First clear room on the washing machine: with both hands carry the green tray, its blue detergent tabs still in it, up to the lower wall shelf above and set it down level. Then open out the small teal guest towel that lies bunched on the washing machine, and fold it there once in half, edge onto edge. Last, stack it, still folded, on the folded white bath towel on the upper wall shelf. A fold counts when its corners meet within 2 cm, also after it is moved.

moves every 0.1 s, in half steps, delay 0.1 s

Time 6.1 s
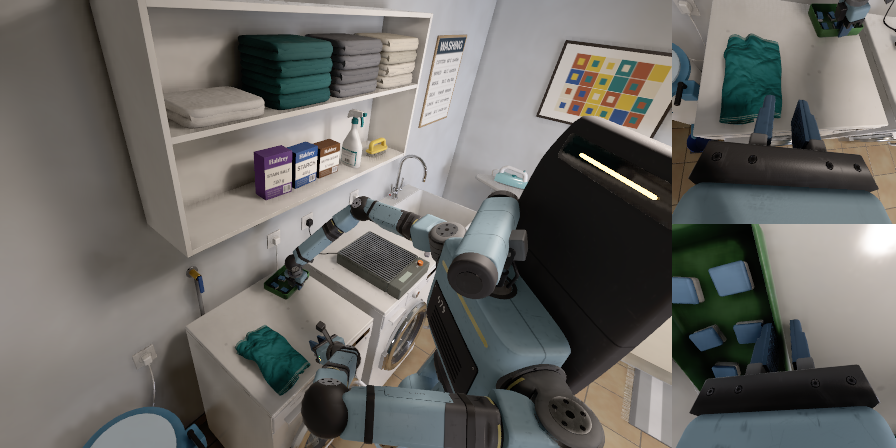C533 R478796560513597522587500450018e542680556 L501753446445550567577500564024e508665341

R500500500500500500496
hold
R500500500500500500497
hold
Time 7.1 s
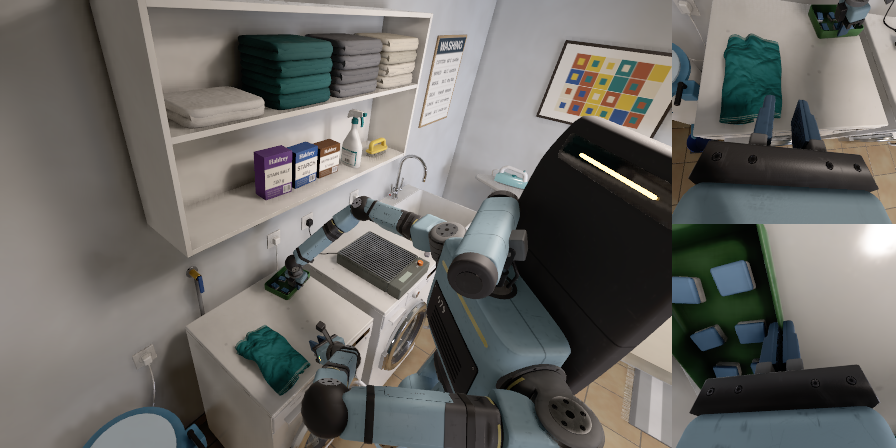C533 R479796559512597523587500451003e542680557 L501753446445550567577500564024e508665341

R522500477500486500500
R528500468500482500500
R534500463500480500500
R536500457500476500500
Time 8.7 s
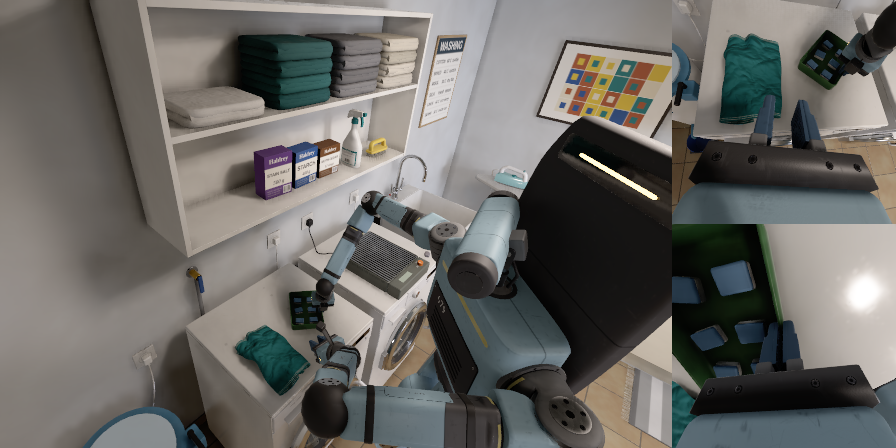C533 R507796525494597525598501519003e553676564 L501753446445550567577500564024e508665341

R529500457500476500500 L501514516e503534500
R529500457500474500500 L500526527e507560500
R527500456500474500500e501514498 L502536538e514584498
R526500457500476500500e502518497 L503544544e519594504
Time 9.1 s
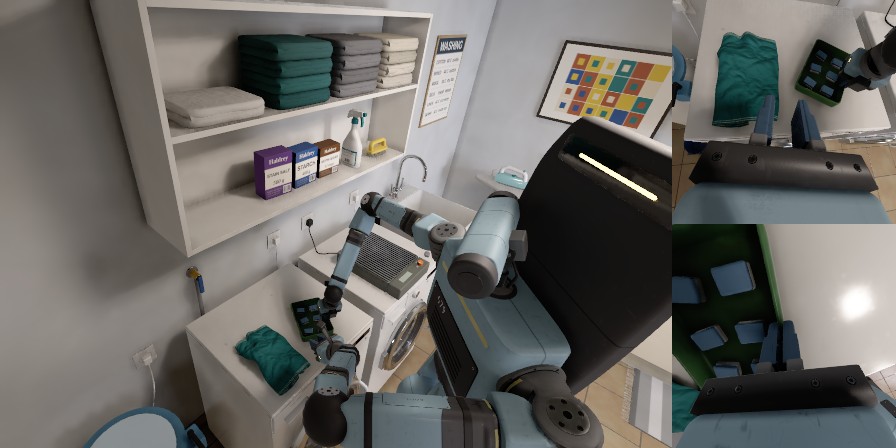C533 R513796515490597524592501538003e552678563 L501757451445550567577500564024e509672341

R526500457500476500500 L501546546e523584517
R524500458500476500500 L503546547e527582520
R522500459500478500500 L503546547e529576524
R520500465500480500500 L501544546e532574524
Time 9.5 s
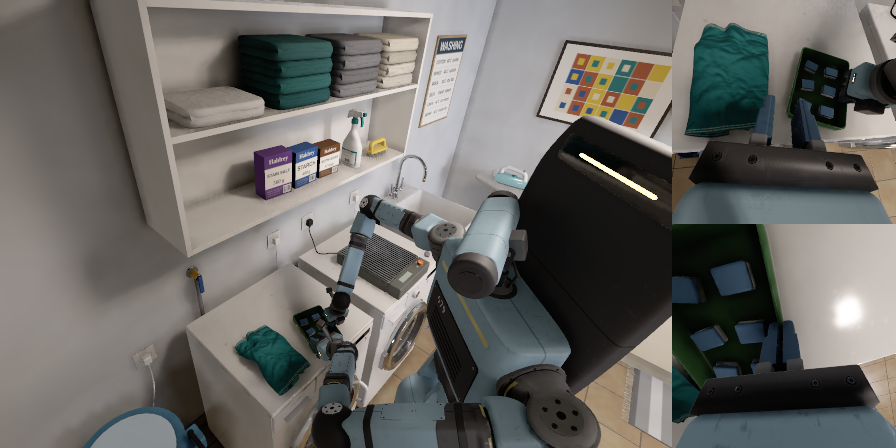C533 R519796505486597521584500554003e551680562 L502767461445550566577500564024e514692344

R516500472500484500500 L502540541e532564524
R509500482500490500500 L502530531e525544521
R507500488500494500500 L502518521e518530513
R504500495500496500500 L501508508
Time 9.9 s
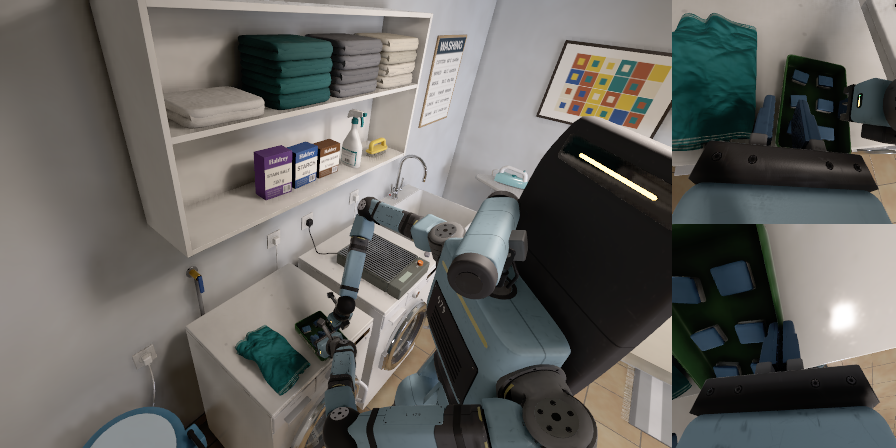C533 R522796500484597520578500563003e549682561 L502775469445550566577500564024e520705350

R501500498
hold
hold
L500508500
L500518500
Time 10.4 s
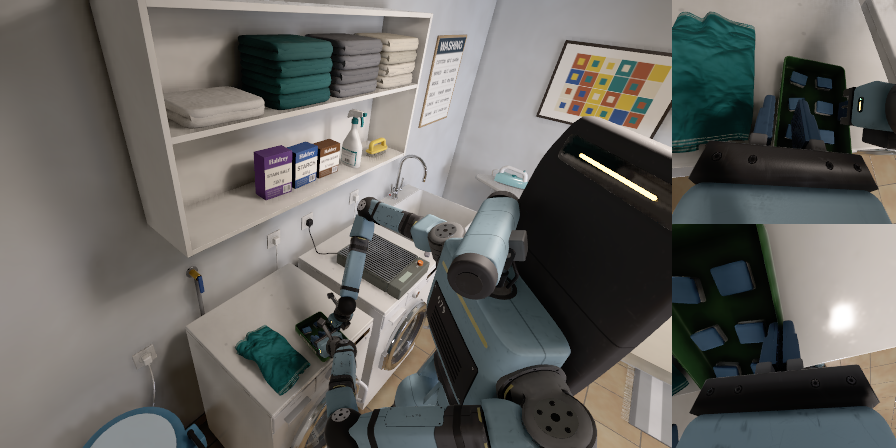C533 R522796499483597520577500564003e549682560 L502776470445550567577500564024e522707350

L500530500
L500540500
L500546500
L500548500
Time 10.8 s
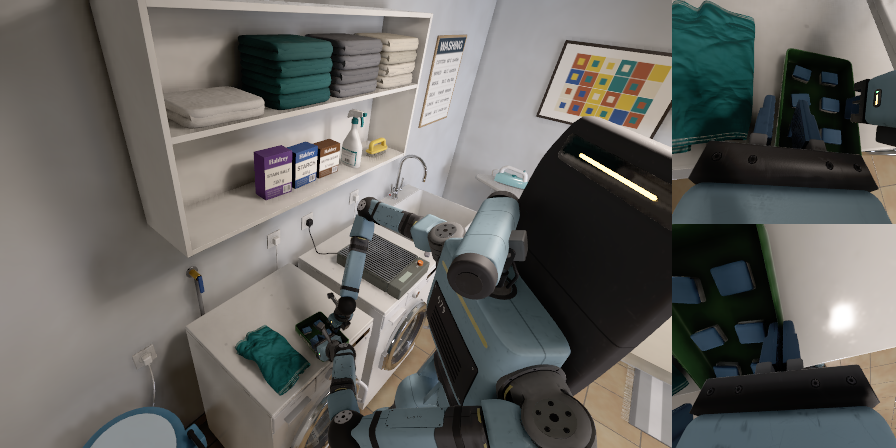C533 R522796499483597520577500564003e549682560 L502782470445550567577500564024e524711351

L498542499
L500534500e523532499
L500524500e522532494
L501516498e518524493
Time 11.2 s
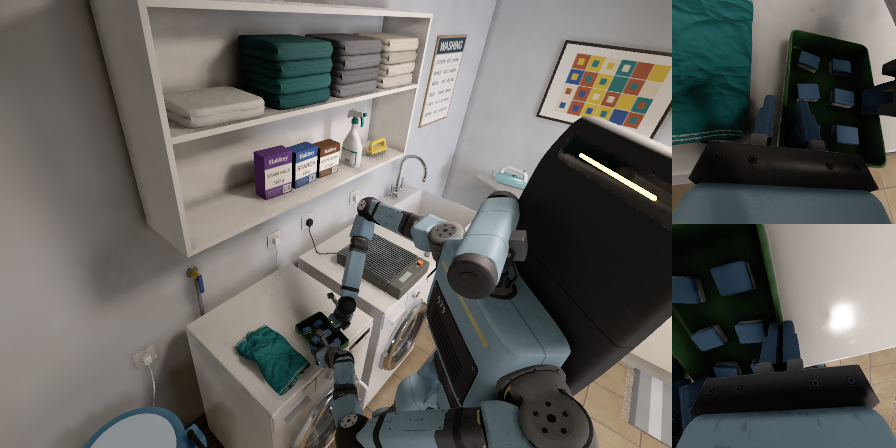C533 R522796499483597520577500564003e549682560 L502791470445550567577500564024e529718352

hold
L500508497500500500494
hold
L498510499497500500494
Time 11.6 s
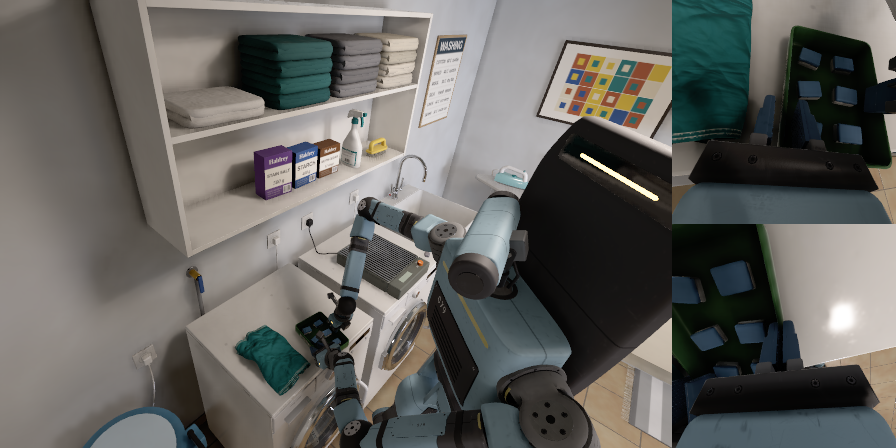C533 R522796499483597520577500564003e549682560 L502792470445549567577499564023e531721351

L501508498497500500494
L501508498
L502506501498500499496
hold
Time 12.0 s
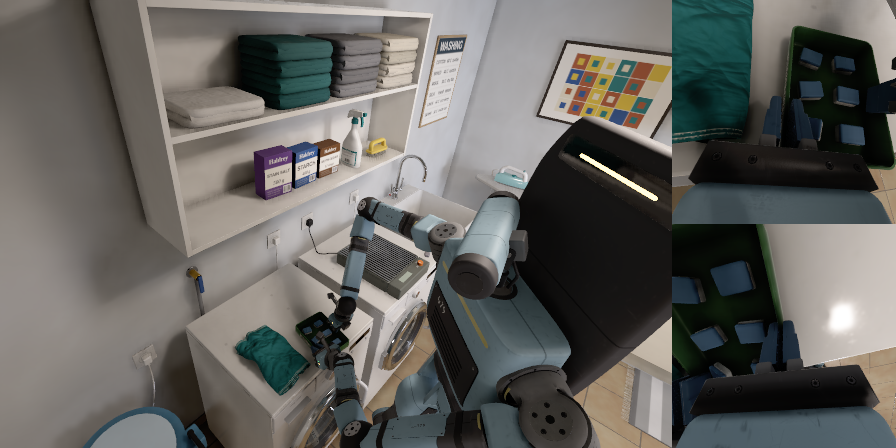C533 R522796499483597520577500564003e549682560 L502792470444549567577500564011e531722351

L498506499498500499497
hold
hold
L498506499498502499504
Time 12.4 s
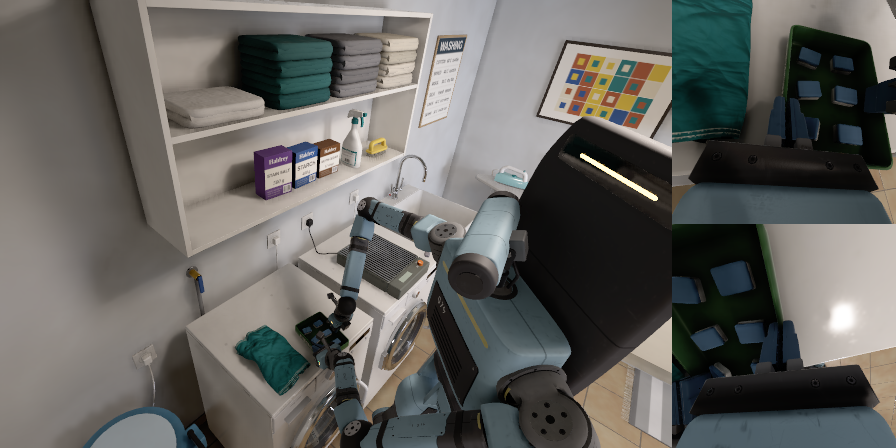C533 R522796499483597519577500564003e549682560 L502793470444549567577500564004e532722351

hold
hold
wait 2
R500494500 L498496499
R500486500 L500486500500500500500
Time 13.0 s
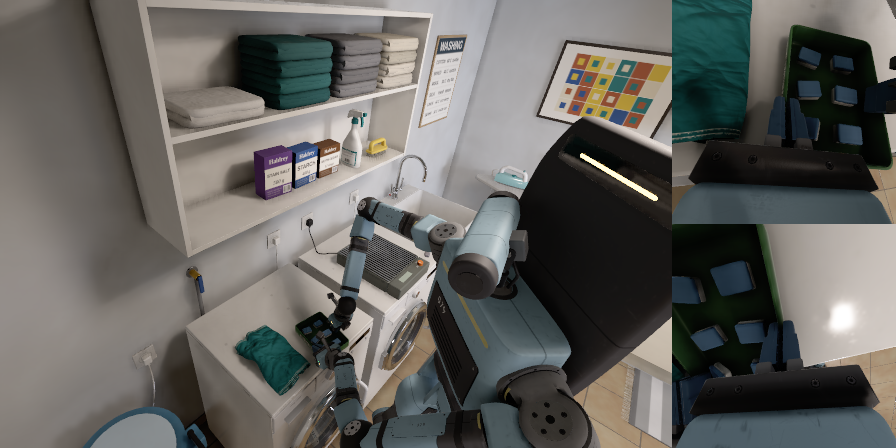C533 R522796499483597519577500564003e549682560 L502793470445549567577500564004e532721351

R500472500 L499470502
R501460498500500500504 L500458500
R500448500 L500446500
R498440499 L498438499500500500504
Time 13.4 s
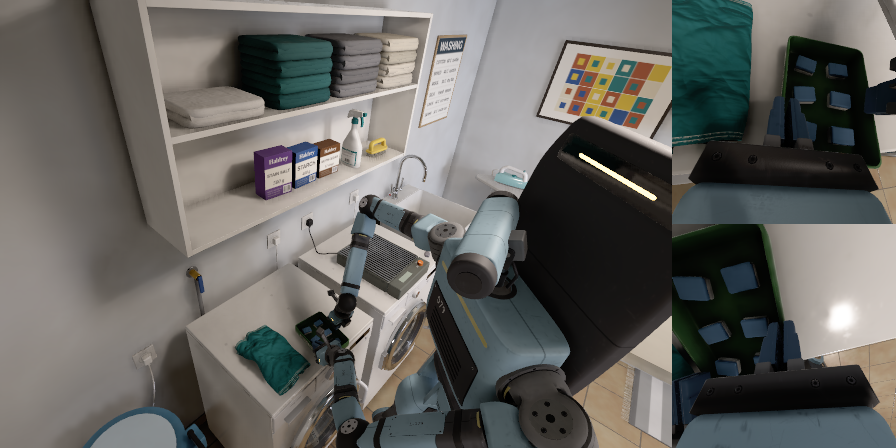C533 R522790499483597520577500564005e551679562 L502787470445550567577500564005e529718350

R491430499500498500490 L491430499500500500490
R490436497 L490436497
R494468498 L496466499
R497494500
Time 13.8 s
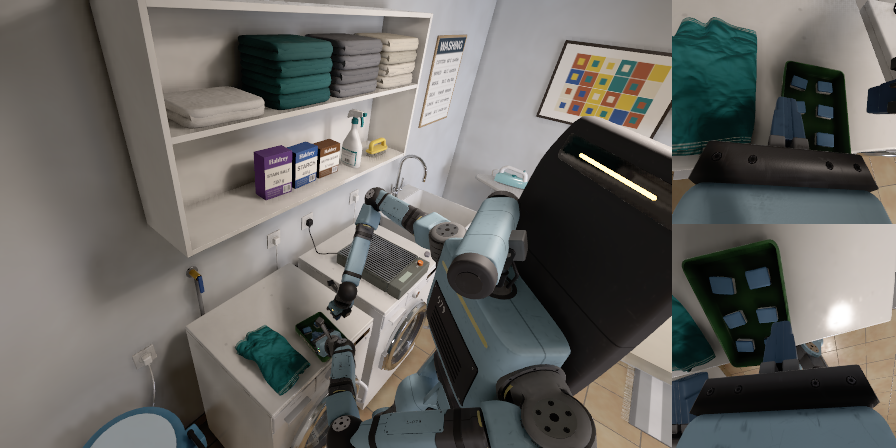C533 R521776499483597519576500565000e557673566 L501773470445549567577500564000e522709347

hold
R500502500500500500510 L500502500500500500510
R503506500 L500504500
R503512500500500500515 L503512500500500500515
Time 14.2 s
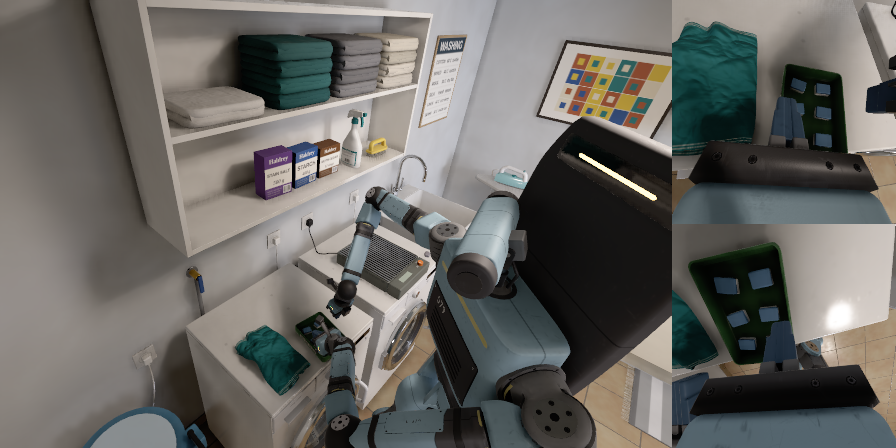C533 R521775499483597519576500565003e557673567 L501772470445549567577500564003e522708347

R502520501 L504522501
R502528504500502500505 L504530501500500500505
R503534502 L503534500
R504536501 L504536501498500499500
